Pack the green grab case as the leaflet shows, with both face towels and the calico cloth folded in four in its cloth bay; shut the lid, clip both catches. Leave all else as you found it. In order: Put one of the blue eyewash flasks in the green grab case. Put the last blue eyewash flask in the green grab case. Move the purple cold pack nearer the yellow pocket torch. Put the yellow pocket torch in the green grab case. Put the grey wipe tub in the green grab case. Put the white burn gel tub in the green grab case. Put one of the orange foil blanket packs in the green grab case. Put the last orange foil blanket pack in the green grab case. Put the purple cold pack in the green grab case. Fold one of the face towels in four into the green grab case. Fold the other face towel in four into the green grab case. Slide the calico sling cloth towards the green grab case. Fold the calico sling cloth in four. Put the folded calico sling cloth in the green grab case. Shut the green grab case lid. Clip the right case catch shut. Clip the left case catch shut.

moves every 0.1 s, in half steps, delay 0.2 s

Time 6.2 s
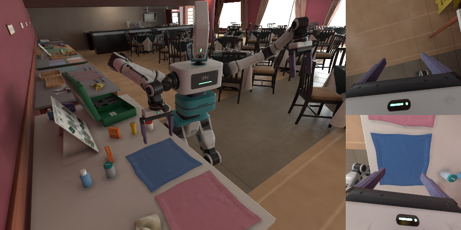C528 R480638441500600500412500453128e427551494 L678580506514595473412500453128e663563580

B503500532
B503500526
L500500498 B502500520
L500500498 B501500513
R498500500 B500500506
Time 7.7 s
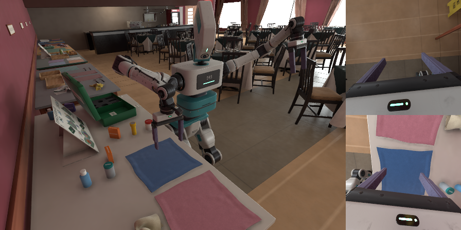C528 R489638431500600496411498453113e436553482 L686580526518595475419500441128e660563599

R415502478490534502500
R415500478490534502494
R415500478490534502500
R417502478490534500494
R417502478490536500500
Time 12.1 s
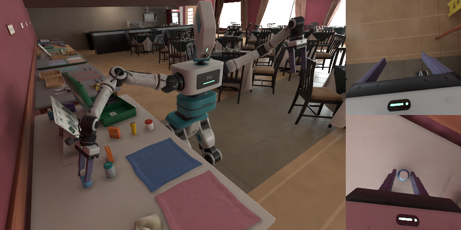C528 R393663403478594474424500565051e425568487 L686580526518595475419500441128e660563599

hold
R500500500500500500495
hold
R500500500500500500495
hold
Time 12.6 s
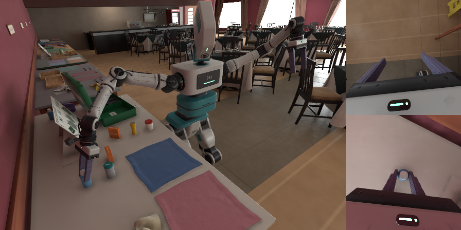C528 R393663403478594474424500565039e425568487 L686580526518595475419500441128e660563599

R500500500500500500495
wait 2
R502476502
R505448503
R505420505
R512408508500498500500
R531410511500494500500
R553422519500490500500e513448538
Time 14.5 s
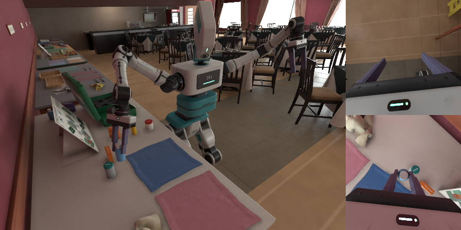C528 R437636417486594468408500540039e431545507 L686580526518595475419500441128e660563599

R599502529502482498500
R597504529500482498500
R577504524500484498500
R553502517502488498500
R526500508
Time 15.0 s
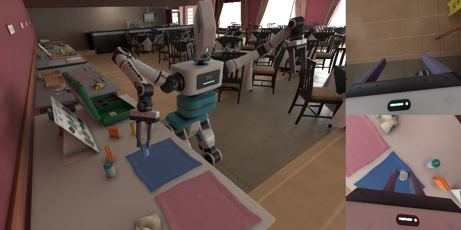C528 R464637425492594466403500523039e430547506 L686580526518595475419500441128e660563599

hold
R500500502500500500500
hold
hold
hold
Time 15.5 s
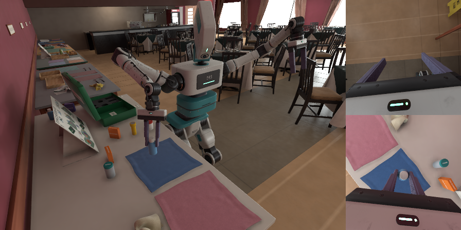C528 R471637428494594466402500518039e430548505 L686580526518595475419500441128e660563599

B496500500
B488500500
B479500499
B470500499
B463500499
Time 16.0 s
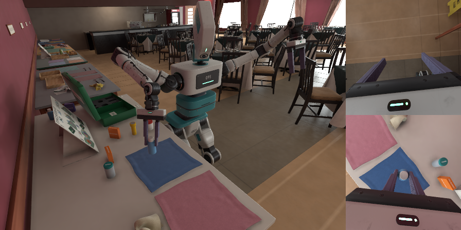C528 R469637430494594466402500518039e429547506 L684580528518595475419500441128e659563601

B456500499
B450500498
B444500498
B440500498
B436500498
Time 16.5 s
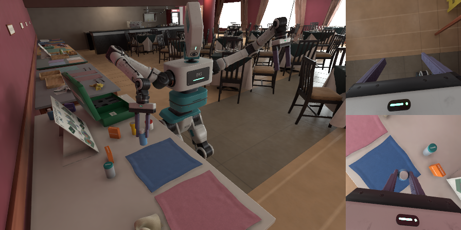C528 R455637449494594466402500519039e416547524 L670580546518595475419500441128e646563617

B433500498
B431500498
B430500498
B431500498
B433501498
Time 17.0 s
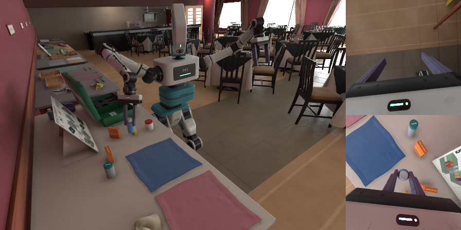C528 R432637480494594466402500519039e394547554 L648580575518595475419500442128e626563645

B435501498
B439500498
B443500498
B449500499
B455500499
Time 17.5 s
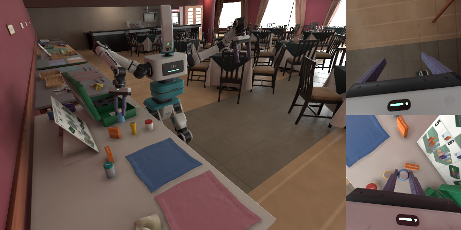C528 R410637510493594466402500520039e373547585 L627580603518595475418500442128e605563674

B462500499
B469500499
B477500499
R502500498 B485500499
hold
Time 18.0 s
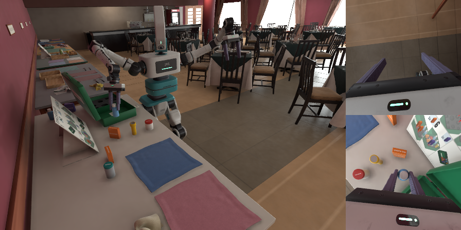C528 R397637528493594466402500520039e359547604 L614580620518595475418500443128e592563693

B499500500
B499500500
B498500500
B497500500
B495500500
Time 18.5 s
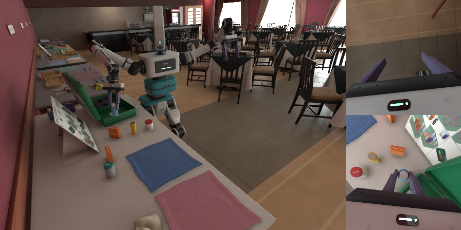C528 R396637530493594466402500521039e357547607 L613580622517595475418500443128e589563696

B494500500
B494500500
B494500500
B493500500
B492500500
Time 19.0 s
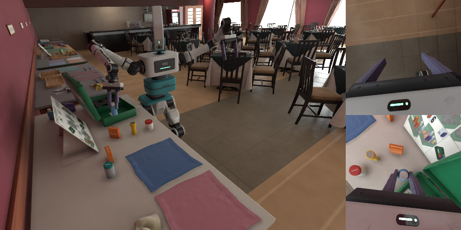C528 R394637532493594466402500521039e355547609 L611580624518595475418500443128e588563698

B491500500
B491500499
B491500499
B490500500
B490500500
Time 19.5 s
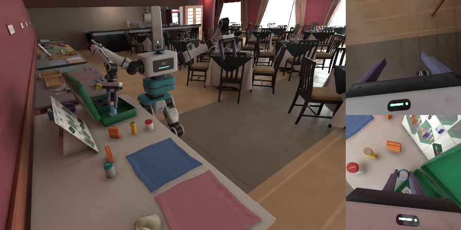C528 R391637536493594466402500521039e353547613 L609580628518595475418500443128e585563702

B490500500
B490500500
B489500500
B489500499
B489500499
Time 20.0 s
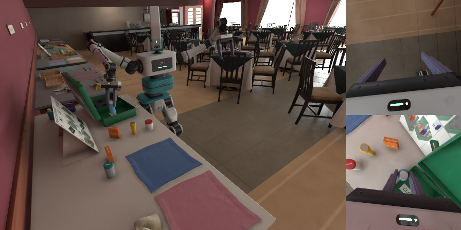C528 R388637540493594466402500521039e350547618 L606580632517595475418500443128e582563706

B490500500
B490500500
B490500500
B490500500
B491500500
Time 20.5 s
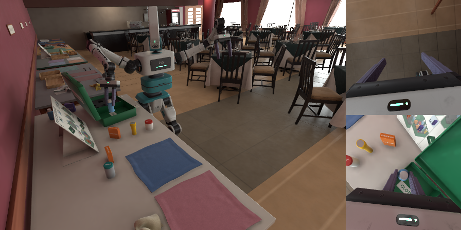C528 R385637545493594466402500521039e346547623 L602580637517595475418500443128e579563711

B492500499
B493500499
B493500500
B493500500
B494500500
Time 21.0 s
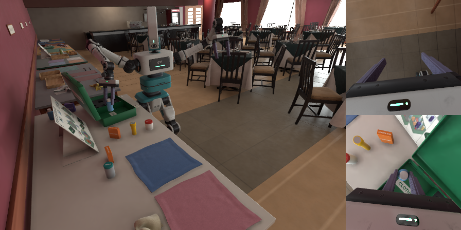C528 R382637549493594466402500521039e343547627 L600580640517595475418500443128e576563714

B495500500
B496500500
B497500500
hold
B499500500
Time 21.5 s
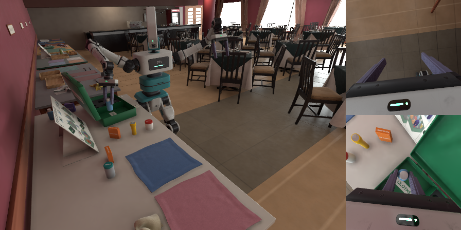C528 R380637551493594466402500521039e342547629 L598580643517595475418500443128e575563717

hold
hold
hold
hold
hold
hold
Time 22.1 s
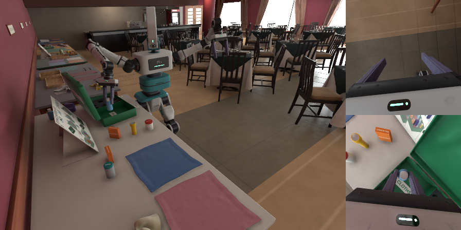C528 R380637552493594466402500521039e341547630 L598580643517595475418500443128e574563717

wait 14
R502500500 B500500499
R504500499 L500500498 B500500498
R503500497 L499500496 B500500496
R505498497500498500500 L499500494500502500500 B500500495
R507498496 L498500492 B500500493
R509500496500498500500 L498500492 B500500492
R511500495500496500500 L497500495 B500500491
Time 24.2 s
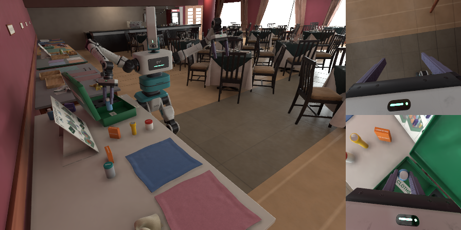C528 R379637552493594466402500522039e341548630 L597580640517595474416500445128e575563716

R515500493 L497500495500502500500 B500500490
R519498492500496500500 L499500494 B500500489
R520498489 L499500494 B500500487
R520500489500496500500 L497500495 B500500486
R522500489500494500500 L497500495500502500500 B500500485
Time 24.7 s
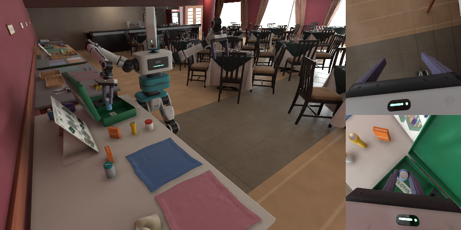C528 R378637553492594467402500522039e339548630 L594580633516595473414500449128e575563710

R526500488498494498500 L499500494 B500500484
R528500488498494500500 L499500494 B500500483
R531500485500494500500 L499500494 B500500482
R533498482500494500500 L499500496 B500500481
R533500484500492500500 L499500496500502500500 B500500480
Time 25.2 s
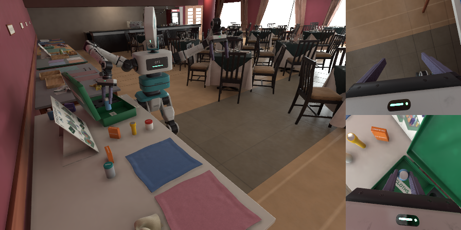C528 R377637554492594466403500523039e336550631 L590580622514595472411500455128e576562701

R535500484500492498500e508504470 L497500497 B500500479
R537498481500492498500 L497500497 B500500479
R539498481500492500500 L497500497 B500500478
R541500481500490500500 L499500496 B500500478
R540500479500490500500 L499500496 B500500477
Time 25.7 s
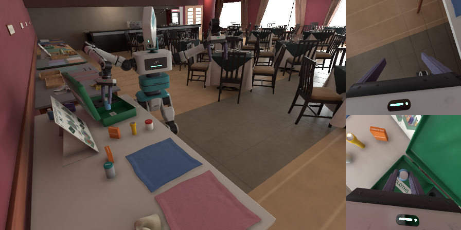C528 R376637554492594467403500524039e333552630 L584580610511595471407500463128e577562690

R542498478500492498500e521494465 B500500476
R544498478498492498500 L498500498 B500500476
R544500478498490498500 L500500498500502500500 B500500476
R544500478500490500500 B500500476
R546500477500490500500 B500500476
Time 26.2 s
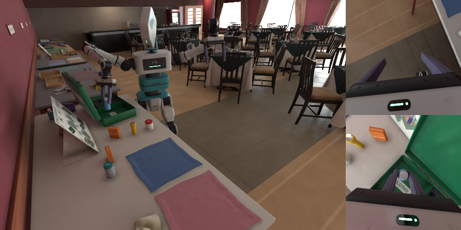C528 R375637554492594466403500525039e332551630 L576580597509595471404500472128e576562677

R548498477500490500500 L500500500 B500500475
R546498477500490498500 L498500500 B500500475
R546500477500488498500 B500500476
R546500477500490498500 L500500500 B500500476
R546498477500490500500 B500500476
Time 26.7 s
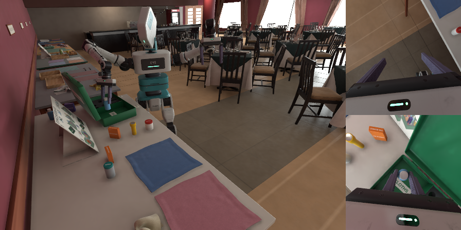C528 R375637554492594467403500525039e335548630 L566580585506595470402500482128e574562665

R546498477498490500500 B500500476
R546500477498490500500 B500500477
R544500478500490498500 L500500502 B500500477
R545500480500490498500e522502470 L502500502 B500500478
R543498480500490500500e522502470 L502500502 B500500478
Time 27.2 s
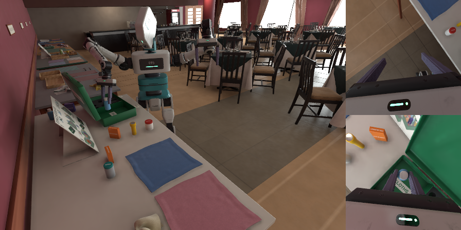C528 R376637554492594466403500524039e338545631 L557580575503595470400500491128e572562653

R541498481500490500500 L503500503500498500500 B500500479
R540500479500492500500 L503500503 B500500480
R541500481500492500500 L503500503 B500500481
R539498481500492498500 L502500502 B500500482
R537498481500492498500 L503500503 B500500482
